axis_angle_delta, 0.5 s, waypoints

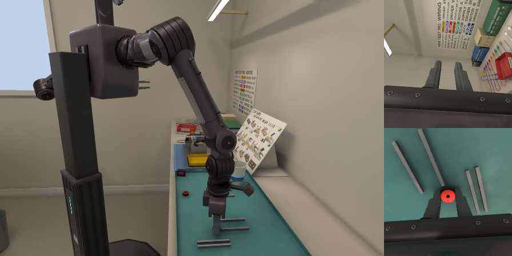R 57 -604 883, 0 0 -100, -85 -53 0, 25. L 446 262 1259, 94 -35 1, 1 0 -100, 24. Base. Camera -413 -919 1349, 72 65 -26, 67 -74 2

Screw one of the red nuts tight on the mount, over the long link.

right position: 2.6 3.0 4.0; rotation: 0.00 0.00 1.00 11.1; gripper: 1.9
left position: -0.1 0.0 0.0; rotation: -0.95 0.31 0.00 0.1
base: 0.0 0.0 0.0
